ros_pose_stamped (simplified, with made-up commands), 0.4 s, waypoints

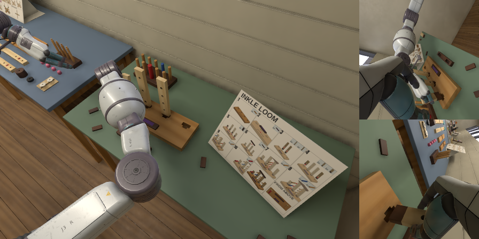R 811 321 910, 63 9 -77, -28 95 -12, 22, tips 22 29 153, 23 87 154, 9 56 79. L 612 429 1080, 58 0 -82, -14 98 -10, 37, tips 21 -19 153, 21 -97 155, 9 -54 93. Base. Camera 545 -456 1637, 36 46 -81, 76 -65 -3
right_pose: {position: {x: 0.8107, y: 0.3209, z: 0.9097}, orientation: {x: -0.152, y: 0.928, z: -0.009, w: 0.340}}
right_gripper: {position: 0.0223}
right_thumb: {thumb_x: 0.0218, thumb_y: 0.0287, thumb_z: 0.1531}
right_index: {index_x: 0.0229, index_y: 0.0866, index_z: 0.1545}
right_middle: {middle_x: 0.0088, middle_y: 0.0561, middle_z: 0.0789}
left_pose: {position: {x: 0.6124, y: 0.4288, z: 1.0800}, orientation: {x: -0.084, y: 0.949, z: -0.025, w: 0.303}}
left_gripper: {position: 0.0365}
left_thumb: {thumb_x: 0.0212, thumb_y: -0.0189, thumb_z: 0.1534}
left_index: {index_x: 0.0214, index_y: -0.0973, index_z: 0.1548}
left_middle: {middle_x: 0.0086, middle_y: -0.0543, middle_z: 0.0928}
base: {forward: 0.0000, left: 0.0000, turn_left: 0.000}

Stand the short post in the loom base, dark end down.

right_pose: {position: {x: 0.8169, y: 0.3209, z: 0.9005}, orientation: {x: -0.160, y: 0.927, z: -0.016, w: 0.339}}
right_gripper: {position: 0.0063}
right_thumb: {thumb_x: 0.0237, thumb_y: 0.0538, thumb_z: 0.1470}
right_index: {index_x: 0.0265, index_y: 0.0614, index_z: 0.1475}
right_middle: {middle_x: 0.0088, middle_y: 0.0562, middle_z: 0.0789}
left_pose: {position: {x: 0.6130, y: 0.4281, z: 1.0797}, orientation: {x: -0.084, y: 0.949, z: -0.025, w: 0.303}}
left_thumb: {thumb_x: 0.0212, thumb_y: -0.0190, thumb_z: 0.1534}
left_index: {index_x: 0.0214, index_y: -0.0972, index_z: 0.1548}
left_middle: {middle_x: 0.0086, middle_y: -0.0545, middle_z: 0.0925}
base: {forward: 0.0002, left: -0.0003, turn_left: 0.000}
